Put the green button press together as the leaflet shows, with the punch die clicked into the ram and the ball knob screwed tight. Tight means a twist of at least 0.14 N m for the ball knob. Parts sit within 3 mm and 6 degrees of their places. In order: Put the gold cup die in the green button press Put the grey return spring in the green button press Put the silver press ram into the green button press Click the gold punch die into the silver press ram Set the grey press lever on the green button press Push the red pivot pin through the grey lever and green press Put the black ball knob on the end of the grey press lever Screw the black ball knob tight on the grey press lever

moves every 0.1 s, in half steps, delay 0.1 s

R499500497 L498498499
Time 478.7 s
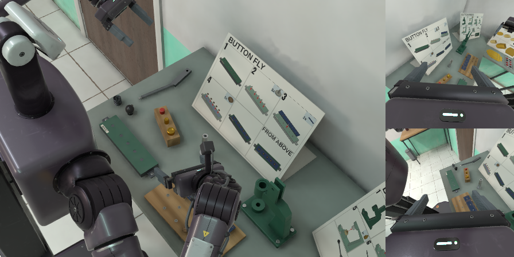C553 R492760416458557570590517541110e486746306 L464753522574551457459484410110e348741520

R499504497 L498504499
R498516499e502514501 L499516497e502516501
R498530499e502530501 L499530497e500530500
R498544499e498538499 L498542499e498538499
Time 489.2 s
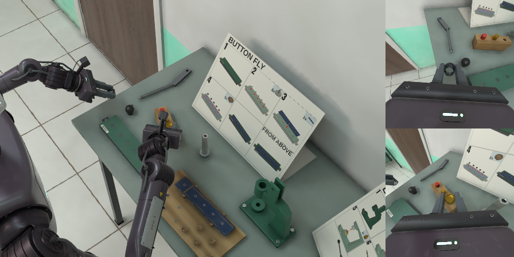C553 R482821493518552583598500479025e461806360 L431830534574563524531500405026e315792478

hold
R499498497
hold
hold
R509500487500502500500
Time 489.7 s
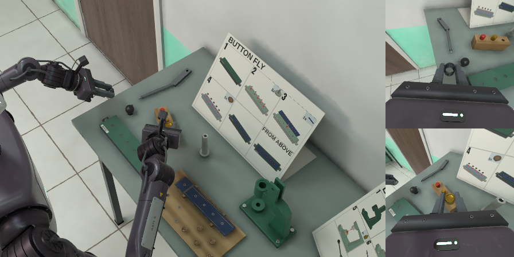C553 R482820492518552583598500479025e462806359 L431830534574563524531500405026e315792478

R521502475500506500500
R538504457500512500500
R554506439500518500500e497504455
R570510422502524501500e495504443
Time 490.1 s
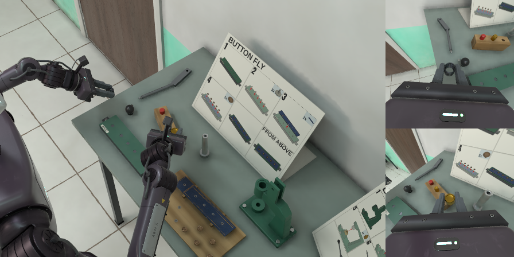C553 R488821486523553582596500473025e462806355 L431830534574563524531500405026e315792478

R580512414503526499500e496500436
R583512409501526498500e496496436
R583512409500528500500e496494441
R583512409500528500500e496492445
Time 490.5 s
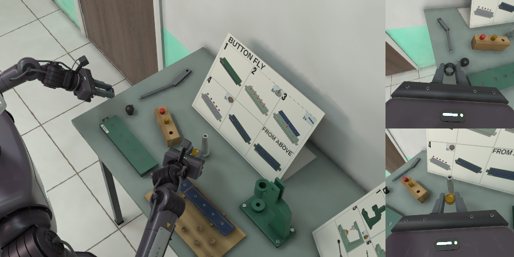C553 R506824467539552576589500455025e461806341 L431830534574563524531500405026e315792478

R582512410500528500500e496490450
R583512409500528500500e497488452
R584512407501528498500e495486456
R580512409501526498500e495488463
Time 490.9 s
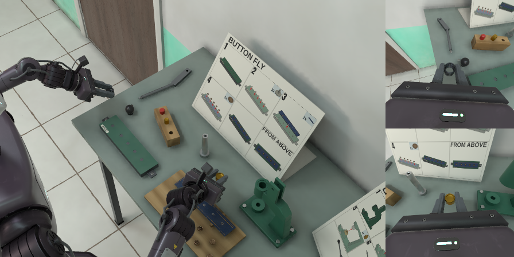C553 R524827447554552566578500437025e460804329 L431830534574563524531500405026e315792478

R575512414500526500500
R563510427500522500500
R549506445500516500500
R529504464500510500500
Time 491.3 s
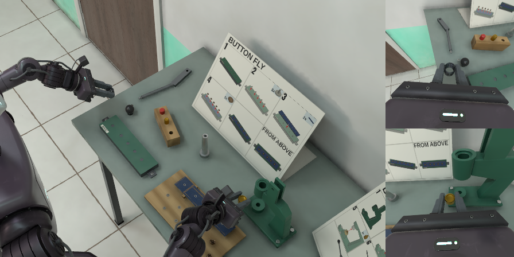C553 R539830430565552556565500424025e459801321 L431830534574563524531500405026e315792478

R516502479500506500500 L498498499
R506500490
R503498495501502498500
hold
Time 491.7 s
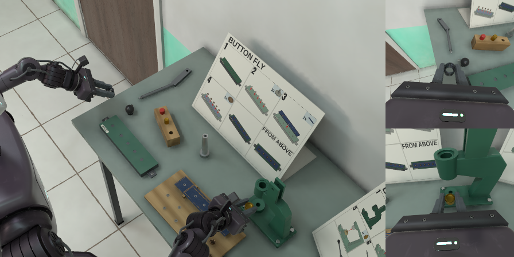C553 R543831426567552553562500422025e459800319 L431830534574563524531500405026e315792478

R498498499500500500500
hold
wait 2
R505498503
R513500509
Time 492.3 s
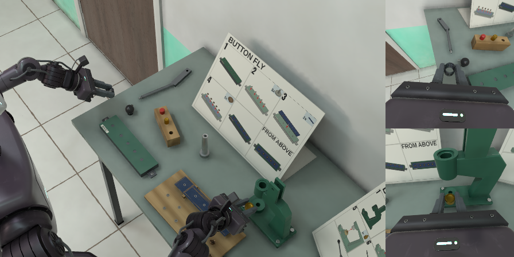C553 R543830426567552553562500422025e459800319 L431830534574563524531500405026e315792478

R521502516
R526502519
R524504518
R519504515
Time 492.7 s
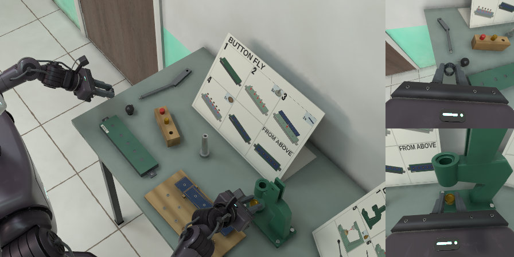C553 R547831429567552553562500422025e462801324 L431830534574563524531500405026e315792478

R511506509
R503510502
R501512498
R499516497e495506509
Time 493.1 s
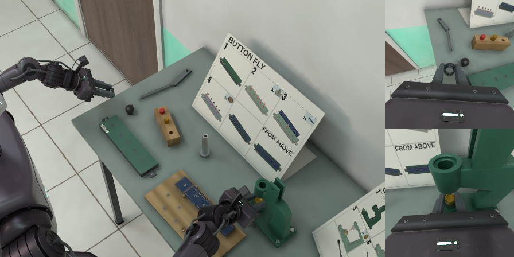C553 R551833432567552553562500422025e463801328 L431830534574563524531500405026e315792478

R498512499
R498506499500500500500
hold
R498500499
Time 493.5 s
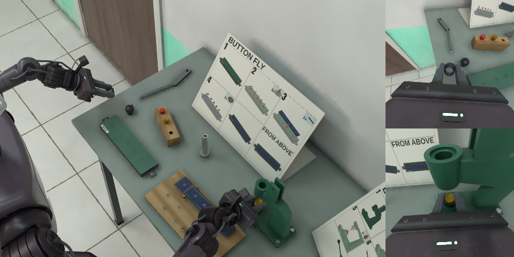C553 R551836432567552553562500422025e462802329 L431830534574563524531500405026e315791478

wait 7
R498500499500500500514
R498500499500500500507
hold
hold
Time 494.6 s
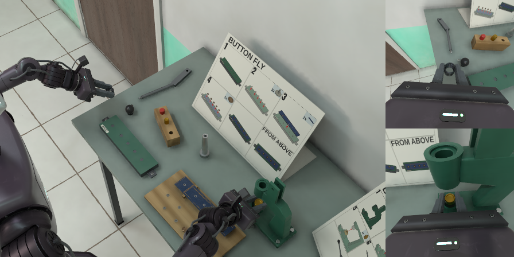C553 R551836432567552553562500422033e462802329 L431830534574563524531500405026e315791478

R499498497
hold
R496496495
R492494493
R484486487
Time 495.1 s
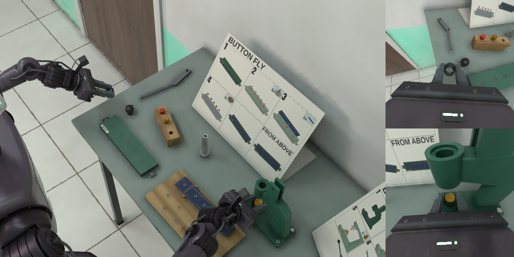C553 R550836432567552553562500422032e462802328 L431830534574563524531500405026e315791478

R474476477
R466472470
R464472471
R473478478
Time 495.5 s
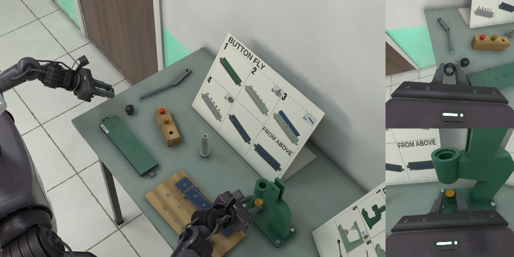C553 R545832428567552553562500422032e460801322 L431830534574563524531500405026e315791478

R486488488
R495496493
hold
hold
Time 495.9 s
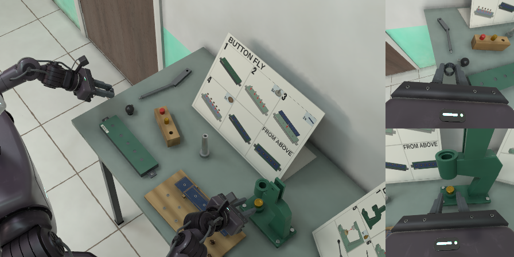C553 R541829425567552553562500422032e459799318 L431830534574563524531500405026e315791478

R498498499
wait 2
R494498485499502502500 L510496490501502498500
R487500465498504503500 L524492477501504498500
R477502439497506505500e479486456 L545486456500508500500
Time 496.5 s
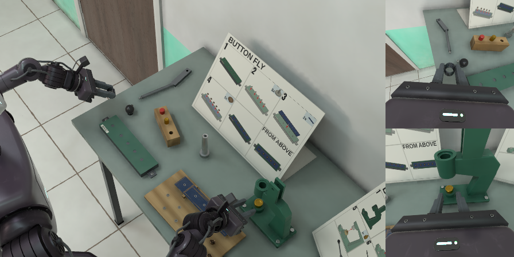C553 R541829423567553552561500421032e458799317 L433830533575562523530500405026e316792478

R469500419496508507500e471476441 L563482439500512500500e531512531
R468502414495510509500e473468437 L580476425500514500500e545516539
R471502420493508508500e478464444 L588474419500516500500e556516547
R479502443494506506500e486470460 L592474416500516500500e567518548
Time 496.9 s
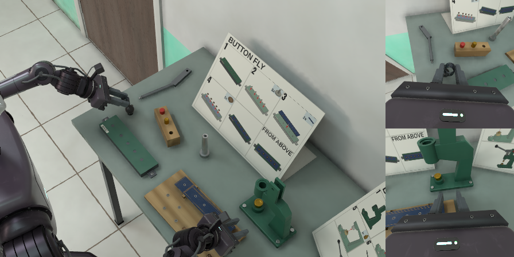C553 R534829406567558546556500417032e453794305 L448825519576563517522500402026e322794484

R488500468 L592476416500516500500e579522544
R494500485499502502500 L590476415500518500500e591526534
R496500491 L590474415500518500500e601530524
L589474417500518500500e609530514
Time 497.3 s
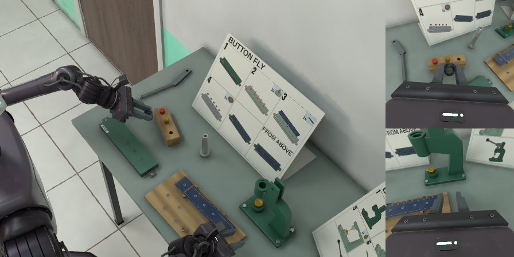C553 R532830400567561543554500416032e450789299 L468821501577563507509500400026e339799493

L590474415500518500500e613528503
L590474415498516499500e616522493
L590474415498516499500e614514488
L590474415500518500500e615506482
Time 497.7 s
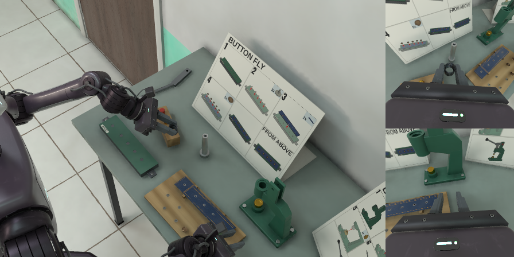C553 R532830399567561543554500416032e450788298 L489815482578563497496500400026e363805494

L589474417500518500500e611498477
L588474419500516500500e607490472
L589474417501516498500e603484470
L589474417499516497500e600476468
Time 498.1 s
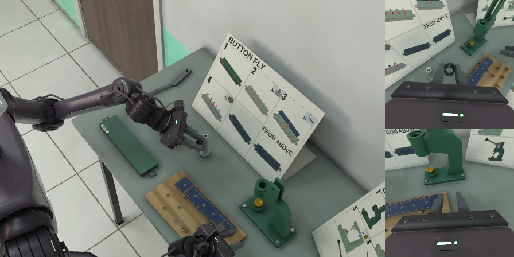C553 R532830399567561543554500416032e450788298 L510810463576563487483500401026e388804489

L587474418498516499500e596468464
L586472419498516499500e592458462
L585474421500516500500e586452461
L574478433500514500500e573452463
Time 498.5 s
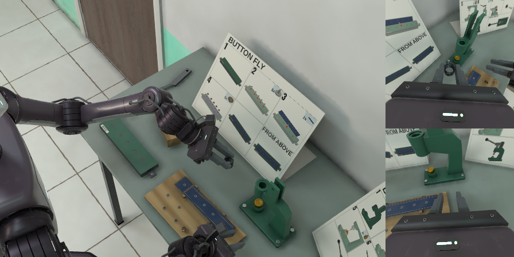C553 R532830399567561543554500416032e450788298 L530805445574563478471500404026e409797481

L557482447498512499500e557458467
L537488466
L520492481498504499500
L508496493
